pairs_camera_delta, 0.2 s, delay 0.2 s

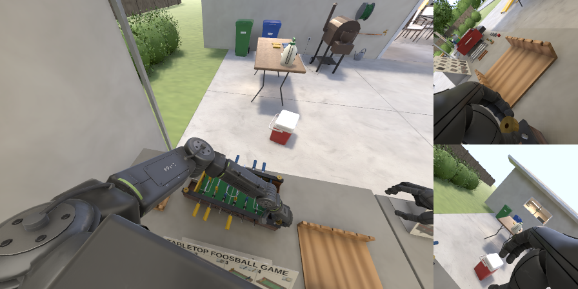R 472 152 379, 1 30 95, 2 -95 30, 38, tips 12 14 105, 20 64 105, 5 65 105, -8 34 56, -18 33 50. L 265 330 619, 0 66 75, -94 -26 23, 18, tips 13 -24 104, 19 -55 105, 6 -56 105, -8 -36 47, -18 -35 43. Base. Camera 820, 0 -66 -75

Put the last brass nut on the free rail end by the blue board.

R: position x=+0 y=+0 z=+0 grip=-1 thumb thumb_x=+0 thumb_y=+0 thumb_z=+0 index index_x=+0 index_y=+0 index_z=+0 middle middle_x=+0 middle_y=-1 middle_z=+0 ring ring_x=+0 ring_y=+0 ring_z=-1 little little_x=+0 little_y=+0 little_z=+0 | L: position x=-2 y=-1 z=+0 rotation rx=+0.0 ry=+0.0 rz=-0.1 grip=-16 thumb thumb_x=+0 thumb_y=-8 thumb_z=-2 index index_x=+0 index_y=+3 index_z=+0 middle middle_x=-1 middle_y=+6 middle_z=-2 ring ring_x=+0 ring_y=+1 ring_z=+1 little little_x=+0 little_y=+0 little_z=+0 | base forward=+0 left=+0 turn_left=+0.0
